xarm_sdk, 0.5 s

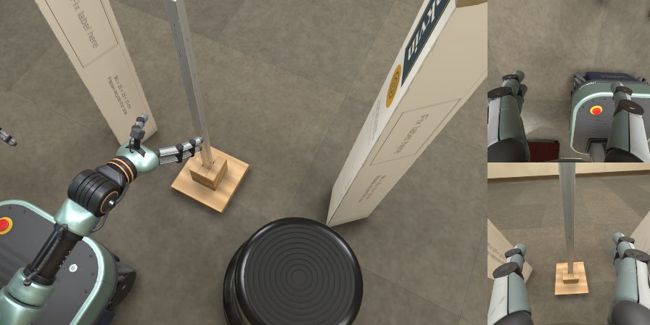R 504 -227 482, 92 -3 -40, -3 -100 1, 126, tips 0 -76 145, 12 74 147, -12 74 146. L 329 238 387, 0 0 -100, 0 -100 0, 126, tips 0 75 145, 12 -74 147, -12 -74 147. Camera 192 -593 1243, 38 21 -90, 47 -88 -1
right.set_servo_cartesian([503.7, -227.5, 482.4, 178.1, -66.3, 0.3])
right.set_gripper_position(850)
right.move_thumb(0.0, -75.7, 145.2)
right.move_index(11.5, 73.9, 146.8)
right.move_middle(-11.5, 74.3, 146.5)
left.set_servo_cartesian([328.8, 238.0, 386.9, -180.0, 0.1, 0.0])
left.set_gripper_position(850)
left.move_thumb(0.0, 75.1, 145.4)
left.move_index(11.5, -74.1, 146.5)
left.move_middle(-11.5, -74.1, 146.5)

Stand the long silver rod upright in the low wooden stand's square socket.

finish()
